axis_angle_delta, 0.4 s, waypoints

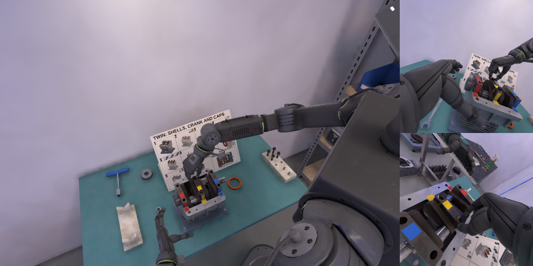R 496 35 223, 0 -1 -100, 21 98 -1, 11, tips 13 23 105, 13 56 106, 6 36 62, -8 34 55, -18 33 50. L 417 206 226, 13 -92 -36, -98 -7 -19, 81, tips 12 25 95, 18 -104 95, 3 -104 96, -10 -104 93, -24 -101 75. Base. Camera 138 363 976, 48 -50 -72, -75 -66 -4

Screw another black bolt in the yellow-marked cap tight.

right position: 0.0 0.0 0.1; rotation: 0.10 0.08 0.99 2.6; gripper: 1.0; thumb: 0.0 0.0 0.0; index: 0.0 -0.1 0.0; middle: 0.0 0.0 0.0; ring: 0.0 0.0 -0.1; little: 0.0 0.0 0.0
left position: 0.0 0.0 0.0; thumb: 0.1 0.1 -0.1; index: 0.0 0.0 0.0; middle: 0.0 -0.1 0.0; little: 0.0 0.0 0.1
base: 0.0 0.1 0.0
